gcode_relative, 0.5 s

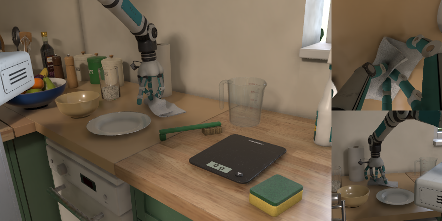R 681 -346 45, 0 -5 -100, -12 -99 5, 14, tips 0 -10 148, 64 -21 147, 8 7 147, -14 20 147, -111 -36 130. Camera -507 -408 390, 95 1 -32, -1 -100 -5

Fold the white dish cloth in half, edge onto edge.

G91 G1 X16.2 Y-18.4 Z-6.0 A-9.5 B5.4 C6.1 S0.0
M100 (index) -1.1 0.4 -0.2
